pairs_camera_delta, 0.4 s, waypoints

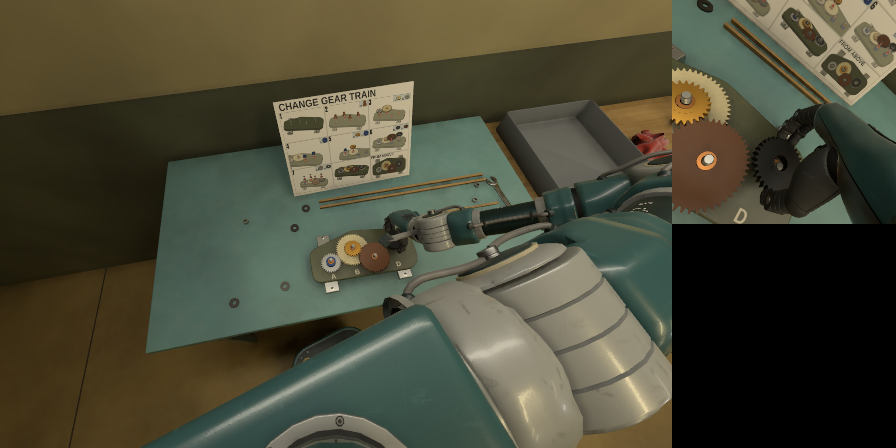R 172 42 754, 1 55 83, -24 -81 54, 60, tips 15 8 124, 24 83 125, 6 83 125, -10 43 56, -22 42 50. Base. Camera 1615, 0 -45 -90

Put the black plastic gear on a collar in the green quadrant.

position x=+0 y=+4 z=+0 rotation rx=-0.1 ry=+0.0 rz=+0.0 grip=-15 thumb thumb_x=+1 thumb_y=+24 thumb_z=-3 index index_x=-1 index_y=-12 index_z=-1 middle middle_x=+0 middle_y=-9 middle_z=-1 ring ring_x=+0 ring_y=+0 ring_z=+0 little little_x=+1 little_y=-1 little_z=+1 | base forward=+0 left=+0 turn_left=+0.0
